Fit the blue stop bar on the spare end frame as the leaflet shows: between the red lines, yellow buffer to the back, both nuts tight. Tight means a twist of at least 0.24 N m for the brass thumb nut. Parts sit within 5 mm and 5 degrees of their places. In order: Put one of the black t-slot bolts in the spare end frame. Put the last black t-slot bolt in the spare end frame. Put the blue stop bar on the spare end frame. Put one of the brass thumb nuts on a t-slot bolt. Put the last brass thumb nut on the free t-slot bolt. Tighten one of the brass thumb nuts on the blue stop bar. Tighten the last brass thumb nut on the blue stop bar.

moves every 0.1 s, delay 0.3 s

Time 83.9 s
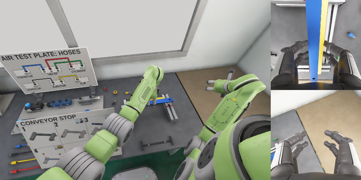C552 R613633359518576562596500473047t518468647i518532647m482532647r482468647e563633274 L520666355499600500485500599035t518526646i518474646m482475646r482526646e482611289

L499507499
L499509499
L499510498
L499510498
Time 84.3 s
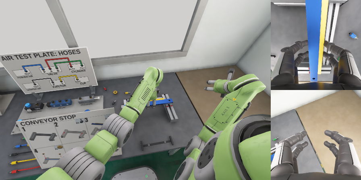C552 R613633359518576562596500473047t518468647i518532647m482532647r482468647e563633274 L520668355499600500485500599035t518526646i518474646m482475646r482526646e481612289

L499506498
hold
hold
hold
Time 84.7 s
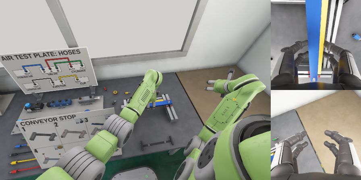C552 R613633359518576562596500473047t518468647i518532647m482532647r482468647e563633274 L520673355499600500485500599035t518526646i518474646m482475646r482526646e481613289

hold
R490501500500499500500 L499499499t500486496i500521493m500521493r500479493
R479503503500497500500 Lt500499500i500501500m500501500r500499500
R467505505501496499500 Lt500501500i500499500m500499500r500501500
R459507507501495499500 L499497498t500501500i500499500m500499500r500501500
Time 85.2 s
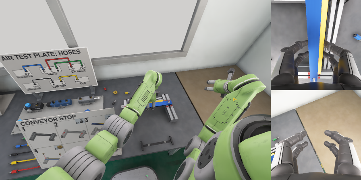C552 R613633359518576562596500473047t518468647i518532647m482532647r482468647e563633274 L520674355499600500485500599035t518526646i518474646m482475646r482526646e481613289

R451509509501493499500 L499491498501500500500t500502500i500499500m500499500r500501500
R446510510501492500500 L499484498503500500500t500502500i500498500m500498500r500502500
R443510510501492500500 L498479497508501501500t500507500i500493500m500492500r500507500
R443509510502491500500 L495476495513502502500t500506500m500493500r500506500
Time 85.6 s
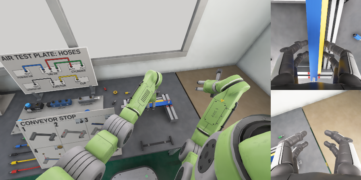C552 R599636362515576563598499478047t518468647i518532647m482532647r482468647e557636272 L520673355499600500485500599040t518528646i518472646m482472647r482529647e481613289

R444509511502490500500 L488470493516503503500t500504500m500495500
R444509511501490500500 L479464493518503503500i500498500
R443509511501490501500 L468463494518503503500
R443509511502490501500 L458465495516503503500
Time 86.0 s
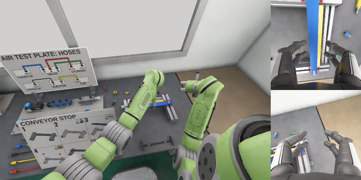C552 R576640367508575566599498490047t518468647i518532647m482532647r482468647e550638267 L519665355498599513487486598052t518534646i518466646m482466647r482534647e480617284

R443510511502490501500 L451469496513502503500
R443510511501491501500 L449473498510503504500
R444510511501491501500 L446477499508503505500
R444510511502491501500 L445480499507503505500
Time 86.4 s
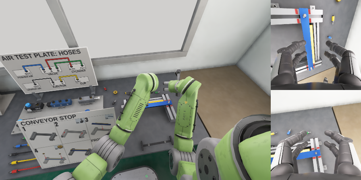C552 R552645373499574568600498504047t518468647i518532647m482532647r482468647e546640266 L506650354496593537492463592053t518535646i518465646m482465647r482535647e473624272

R444510511502491501500 L444483498506504505500
R444510511501491501500 L444485498505504506500
R444510511501492501500 L442486498504505507500
R444511511501492501500 L442488498503505508500
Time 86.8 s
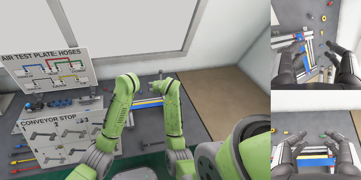C552 R526650378489573568598499517047t518468647i518532647m482532647r482468647e542641268 L481639353493587549499451587053t518535646i518465646m482465647r482535647e461629264

R445512512501493501500 L442490497503505508500
R445512512500493501500 L442491497502506508500
R445513511500494501500 L441492496501506509500
R445513511499494501500e489498511 L441493495501506509500e484496492
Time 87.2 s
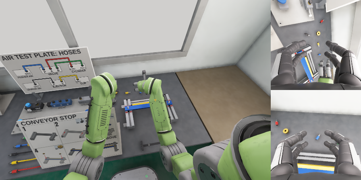C552 R506654382482572567596499527047t518468647i518532647m482532647r482468647e539641272 L461635353490584554509447584053t518535646i518465646m482465647r482535647e455630261

R446514512499494500500e478494523 L442494495500506509500
R447514512498495500500e475491524 L442495494500507509500
R451514511497496500500e475488524 L442497494499507510500
R457513509497497499500e477485521 L442497493499507510500
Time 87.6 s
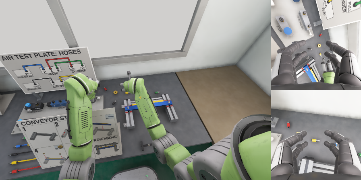C552 R480660388476573564593500536047t518468647i518532647m482532647r482468647e529638282 L434632351485581556525448582053t518535646i518465646m482465647r482535647e447629256

R466510507498497499500 L443498492498507509500
R475507505498498499500 L444499490498507509500
R488503503 L445500489497507509500
R497500501 L446502488497507508500
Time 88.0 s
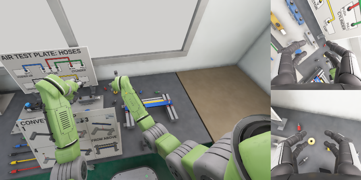C552 R463666391474576560592500540047t518468647i518532647m482532647r482468647e522634288 L413630349481580557538453579053t518535646i518465646m482465647r482535647e442628256

L446503487497506508500
L447505485496506507500
L447507482495506507500
L447509480495507506500
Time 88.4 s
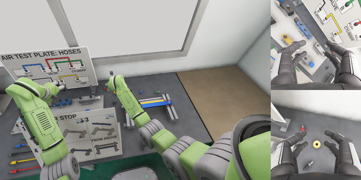C552 R458667392474577559591500541047t518468647i518532647m482532647r482468647e518631292 L389631345478580556552461576053t518535646i518465646m482465647r482535647e435627256

L449512477495506506500
L452514474494506505500
L456518471493506505500
L460520468493506504500
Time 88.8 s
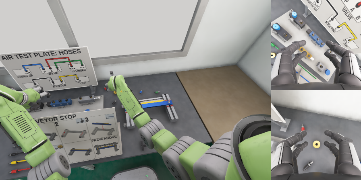C552 R458667392474577559591500541047t518468647i518532647m482532647r482468647e518631292 L367635338476582552562471573053t518535646i518465646m482465647r482535647e427625257

L467525465492506503500
L473528462491505503500
L482533459490505503500
L490536458489504502500
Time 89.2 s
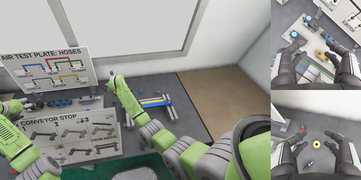C552 R459667392474577559591500541047t518468647i518532647m482532647r482468647e518631292 L349643326476585546570482569053t518535646i518465646m482465647r482535647e419624255

L498535461490504501500
L504531466491503501500
L508526472492502500500
L508520478494502500500
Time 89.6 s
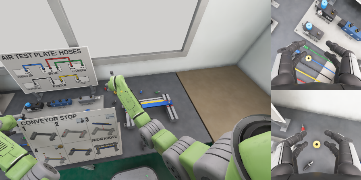C552 R459667392474577559591500541047t518468647i518532647m482532647r482468647e518631292 L342657309477591536575493566053t518535646i518465646m482465647r482535647e418626250

L506511487496501500500
hold
hold
L501499500
